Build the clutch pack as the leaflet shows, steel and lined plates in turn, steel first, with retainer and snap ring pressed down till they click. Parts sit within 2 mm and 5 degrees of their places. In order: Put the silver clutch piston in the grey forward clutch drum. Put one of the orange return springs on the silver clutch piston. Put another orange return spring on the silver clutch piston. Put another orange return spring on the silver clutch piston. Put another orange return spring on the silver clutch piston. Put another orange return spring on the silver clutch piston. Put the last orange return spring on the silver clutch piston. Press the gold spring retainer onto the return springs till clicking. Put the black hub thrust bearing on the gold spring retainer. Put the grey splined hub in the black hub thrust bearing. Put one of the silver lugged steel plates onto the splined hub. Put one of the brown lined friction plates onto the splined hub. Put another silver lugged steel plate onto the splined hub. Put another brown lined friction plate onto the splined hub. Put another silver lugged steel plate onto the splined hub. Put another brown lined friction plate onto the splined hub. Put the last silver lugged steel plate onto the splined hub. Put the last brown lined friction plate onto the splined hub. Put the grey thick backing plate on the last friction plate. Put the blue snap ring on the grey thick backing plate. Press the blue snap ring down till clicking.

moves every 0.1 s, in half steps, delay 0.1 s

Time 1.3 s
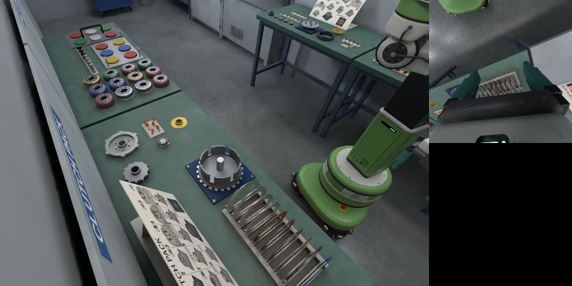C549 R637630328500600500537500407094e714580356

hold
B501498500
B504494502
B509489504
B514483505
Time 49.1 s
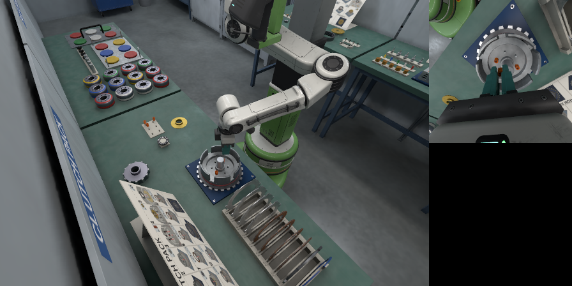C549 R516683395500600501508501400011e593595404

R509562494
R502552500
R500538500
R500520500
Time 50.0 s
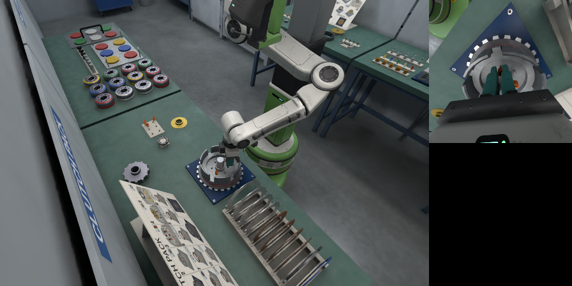C549 R519697392500600500509500400011e593604407

R498508500502500498500e492500492
R500508500e493506495
R500510500e498506498
R500510500
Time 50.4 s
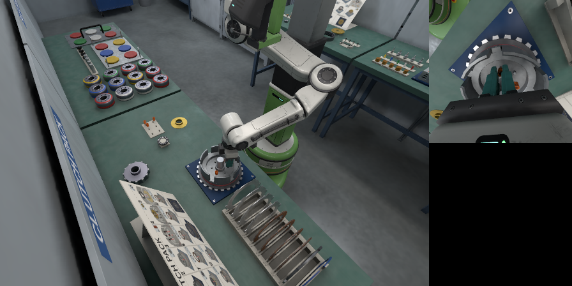C549 R519699392501600500509500400011e592604406

R500510500
R500508500
R500506502
hold
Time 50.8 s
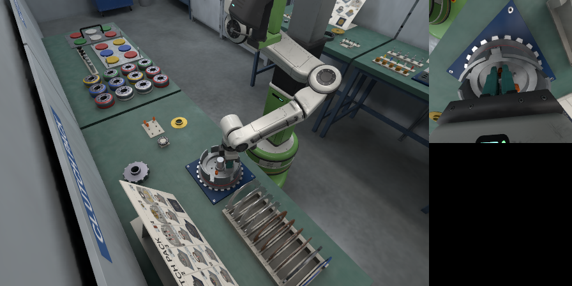C549 R519701392501600500509500400011e591605405

R500500500
hold
hold
R500500500500500500510
R500500500500500500507
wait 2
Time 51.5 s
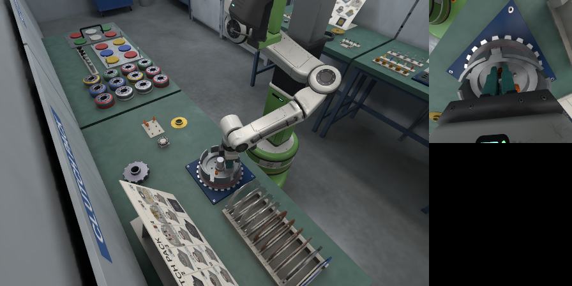C549 R519701392501600501509500400012e591605405

hold
hold
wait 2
R500486500
R500468500
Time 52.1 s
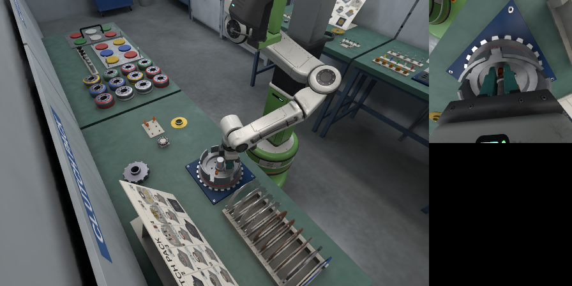C549 R519701392501600501509500400018e591605405

R500448500
R498438502
R492438508500502500500
R479446517500504500500
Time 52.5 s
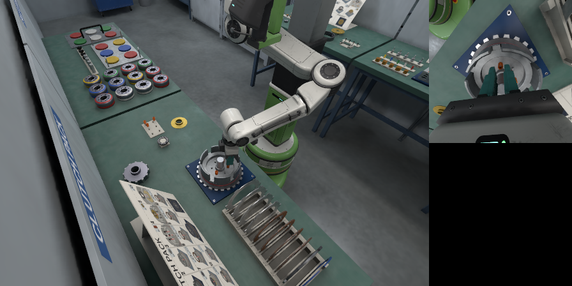C549 R519692392501600500509500400018e593600405

R453462539500506500500
R431478558500506500500
R416492572500508500500e425524447
R412500575500508500500e410532444
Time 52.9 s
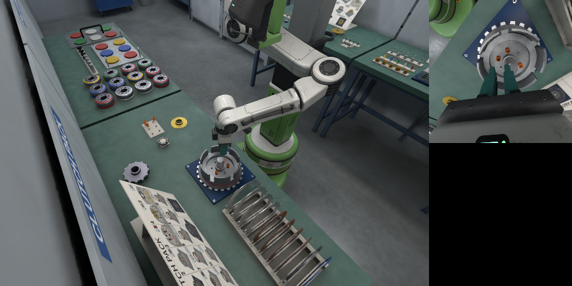C549 R510684400501600500505500400018e588598401

R411504577500510500500
R411506577500510500500
R411506577500508500500
R411508577500508502500
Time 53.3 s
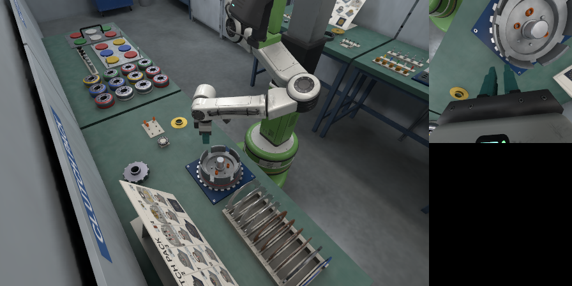C549 R492684415501600500499500400018e568605390

R411508577500510502500
R411508577500510500500e366542487
R410506575500508500500e362538498
R410506575500508500500e365536510
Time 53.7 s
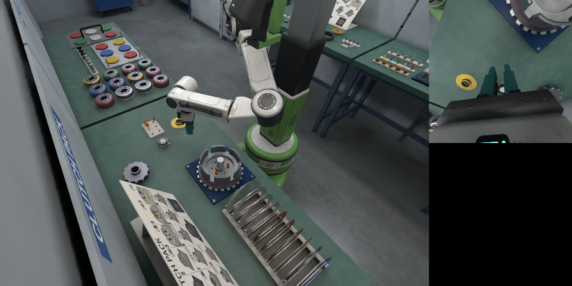C549 R473686431500600500492500400018e541616385

R411508577500508500500e369536521
R411508577500510500500e373530528
R411510577500510502500e379526537
R413512577500510502500e385524546
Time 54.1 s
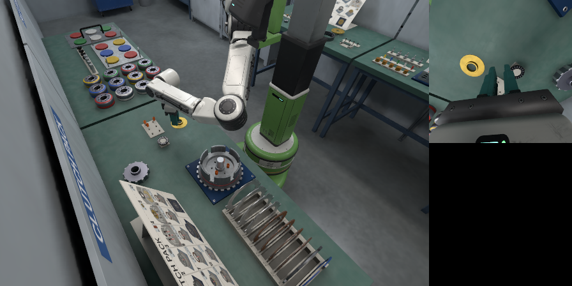C549 R455688447501600500486500401018e513623389

R412514575500508502500e391520553
R412518575500508500500e396516558
R412526575500508502500e402514565
R418534572500508502500
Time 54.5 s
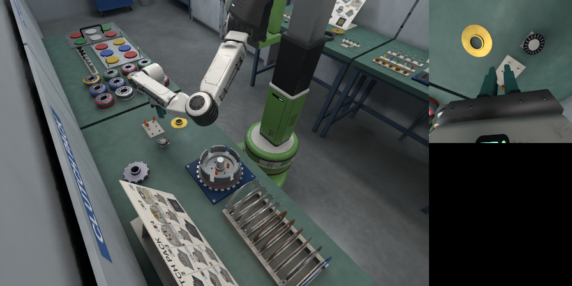C549 R436691462501600500480500402018e489627400

R431544558500508502500
R446552545500506502500
R469550525
R486538509
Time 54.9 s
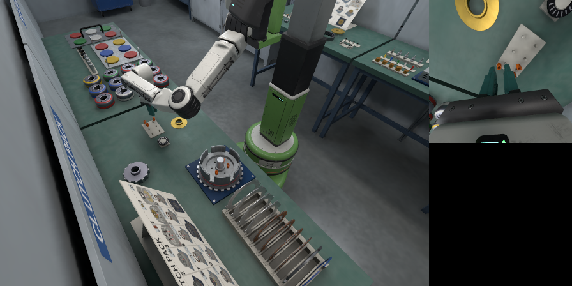C549 R422700475501600500475500403018e475631413

R498522498
hold
hold
hold
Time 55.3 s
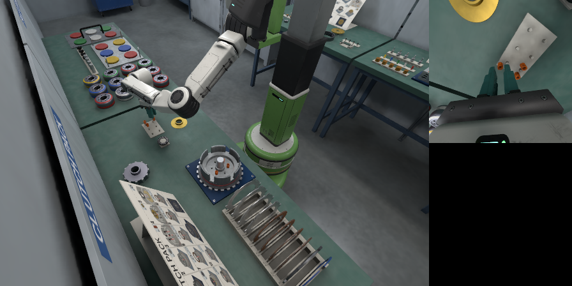C549 R420705476500600500475500403018e474634415

hold
R500504500500502500500
R502508500
R502510500
R502508498
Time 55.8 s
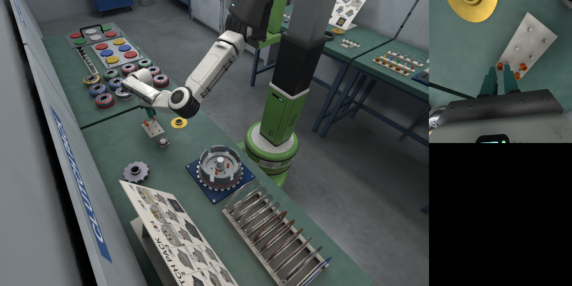C549 R420706476500600500474500403018e475634415

R502508500
R500510500
R500510500
R500508500500500500481
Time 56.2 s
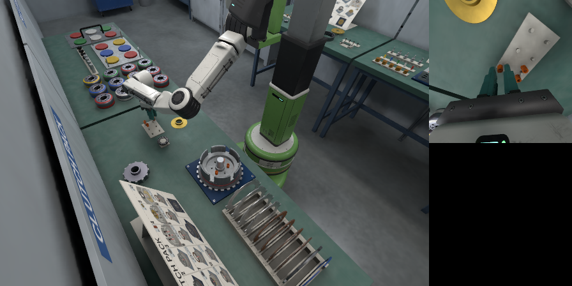C549 R420708476500600500474500403018e475635416

R500506500
R500506500
hold
hold
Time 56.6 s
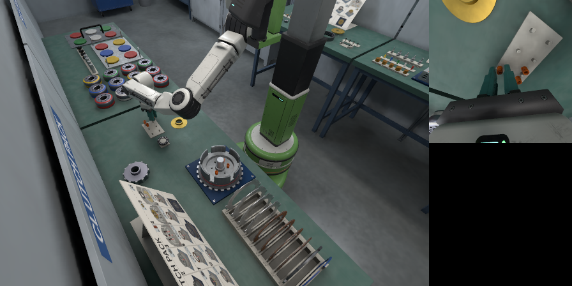C549 R420710476500600500474500403016e475636416

hold
hold
hold
R500486500e495488495
R500470500
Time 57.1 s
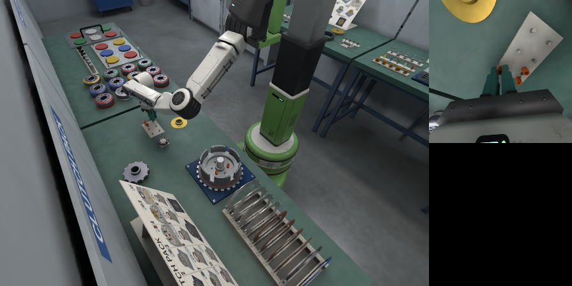C549 R420710476500600500474500403011e475636416

R505454495
R513446487500498500500
R531446466500494500500
R551454446500492500500e551478444
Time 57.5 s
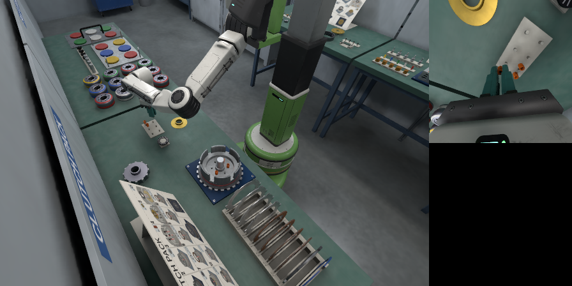C549 R421702475500600500474500403011e475632413

R566464428500492498500e572482435
R571470423500492498500e582482435
R574476420500492498500e591482439
R574478420500490498500e598478443
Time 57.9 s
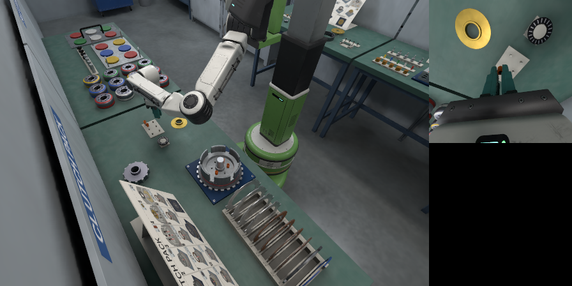C549 R433693461500600500480500402011e489628400

R574480420500490498500e604478450
R574480420500490500500e607474456
R574480418500492500500
R574478418500492498500
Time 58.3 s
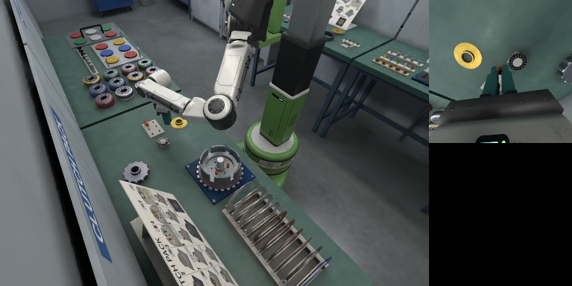C549 R449689445500600500487500401011e511623390

R574478420500490498500
R574480420500490498500
R574480420500490500500
R574482420500492500500e613454500
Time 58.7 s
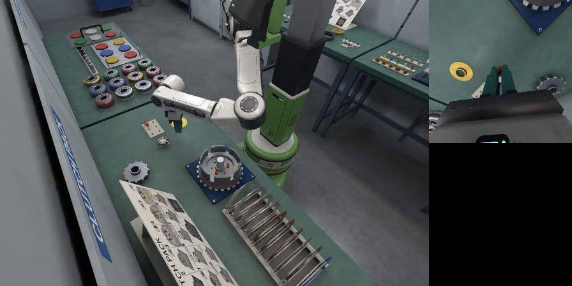C549 R464685428500600500493500400011e534617385

R574484420500492500500
R574486420500492498500
R574488418500490498500
R574494418500490500500
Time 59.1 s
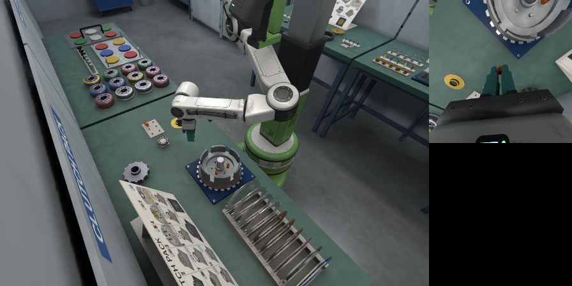C549 R480681411500600500500500400011e557608387

R572504420500490500500
R567514426500492500500
R552528441498494500500
R536542461498496500500e527510519
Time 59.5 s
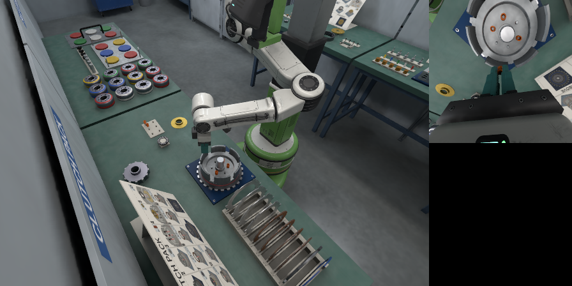C549 R495682395500600500506500400011e575604393

R518556482e506520509
R505560495
R500552500
R500536500
